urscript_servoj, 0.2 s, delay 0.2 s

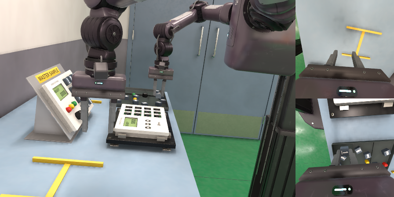R joints 100 60 -121 120 -68 -7 -134, 380 -251 82, 1 0 -100, 98 20 1, 25. L joints 115 69 -125 103 -76 6 -133, 444 382 151, 0 0 -100, 97 26 0, 46. Torso joints 776. Base. Camera 263 893 378, 14 -95 -27, -98 -17 9
servoj([1.7457, 1.0440, -2.1146, 2.0969, -1.1800, -0.1224, -2.3399]) # right
rq_move(198) # right
servoj([2.0098, 1.2019, -2.1886, 1.7941, -1.3351, 0.1031, -2.3202]) # left
rq_move(148) # left
set_torso([0.776])
set_base([0.000, 0.000, 0.0000])

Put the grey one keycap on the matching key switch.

servoj([1.7570, 0.7967, -2.0245, 2.0471, -1.2242, -0.0342, -2.1204]) # right
rq_move(255) # right
servoj([2.0059, 1.2005, -2.1899, 1.7921, -1.3304, 0.1017, -2.3206]) # left
set_torso([0.778])
set_base([0.000, 0.000, 0.0004])
